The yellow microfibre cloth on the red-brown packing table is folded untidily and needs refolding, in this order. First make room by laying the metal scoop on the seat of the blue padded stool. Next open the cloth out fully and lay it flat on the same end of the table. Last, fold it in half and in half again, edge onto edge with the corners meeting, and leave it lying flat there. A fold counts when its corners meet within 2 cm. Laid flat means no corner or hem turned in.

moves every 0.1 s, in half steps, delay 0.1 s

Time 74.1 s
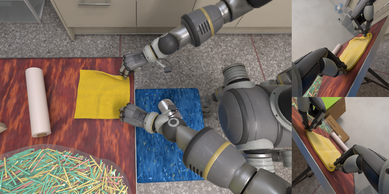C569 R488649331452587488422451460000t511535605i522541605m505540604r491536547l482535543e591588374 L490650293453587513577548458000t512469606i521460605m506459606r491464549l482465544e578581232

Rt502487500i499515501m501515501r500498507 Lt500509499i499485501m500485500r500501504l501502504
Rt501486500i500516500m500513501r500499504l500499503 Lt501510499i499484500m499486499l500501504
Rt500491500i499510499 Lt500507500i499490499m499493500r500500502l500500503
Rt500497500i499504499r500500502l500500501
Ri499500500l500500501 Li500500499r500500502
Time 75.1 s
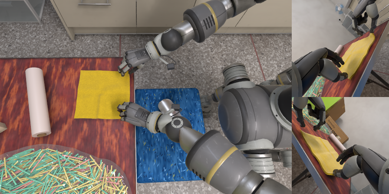C569 R490644332452587488422451460022t513522605i520557606m505557605r492534556l482533549e593587378 L492643292453587513577548458023t512479605i520444605m505443605r492466555l482467550e577579227

R504472500l501500501 L504474500
L502494500
hold
hold
hold
hold
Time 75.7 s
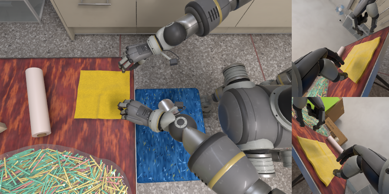C569 R491638332452587488422451460022t513522605i520557606m505557605r492534556l483533550e594585383 L493638292453587513577548458023t512479605i520444605m505443605r492466556l482467550e576576221

L500498502502500500500
L499496508504502502500
L497490514506504503500
L496486520510508503500e496498504
L496482528512512503500e492496505
L497478534514514503500e493498507
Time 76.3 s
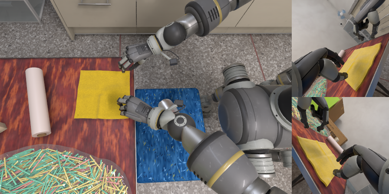C569 R491638332452587488422451460022t513522605i520557606m505557605r492534556l483533550e594585383 L492636296452585521574552457023t512479605i520444605m505443605r492466556l482467550e576576222

L499476538518516502500e493500509
L502476542518520500500e493498511
L508480546516522497500e493498513
L514484545513524491500e493498513
R500500500 L517492539509524487500e491500513
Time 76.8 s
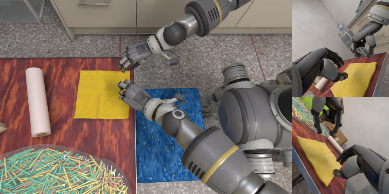C569 R491638332452587488422451460022t513522605i520557606m505557605r492534556l483533550e594585383 L493630308458581541566559453023t512479605i520444605m505443605r492466556l482467550e574576225

L517498535503524484500e491498513
L518508529498522480500e489498515
L516514519494516476500e489498515
L513522507486510473500e489498515
L506528496480504472500e489496515
